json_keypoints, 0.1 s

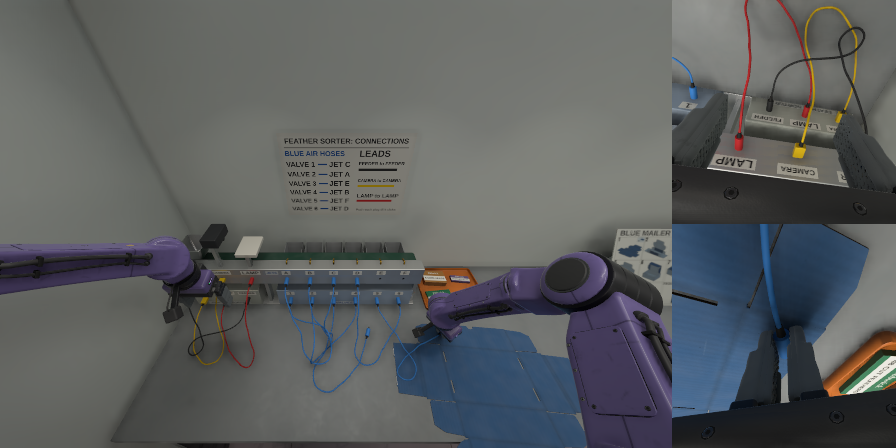R 514 -366 27, 18 -33 -93, 87 49 0, 13. L 483 341 257, 17 0 -99, 0 100 0, 94. Base. Head 0 38. Camera 137 0 789, 79 0 -62, 0 -100 0
{"right": {"points": [492.2, -326.9, 138.2, 499.7, -374.2, 27.0, 528.3, -358.2, 26.9]}, "left": {"points": [462.4, 340.5, 375.1, 482.6, 397.5, 256.8, 482.7, 283.7, 256.8]}, "base": [0.0, 0.0, 0.000], "head": [0.000, 0.665]}

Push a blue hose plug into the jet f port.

{"right": {"points": [487.2, -322.7, 163.9, 503.7, -365.6, 52.6, 520.3, -354.5, 52.5]}, "left": {"points": [461.9, 340.6, 375.2, 482.1, 397.6, 257.0, 482.3, 283.8, 256.9]}, "base": [-0.1, 0.0, 0.000], "head": [-0.001, 0.664]}
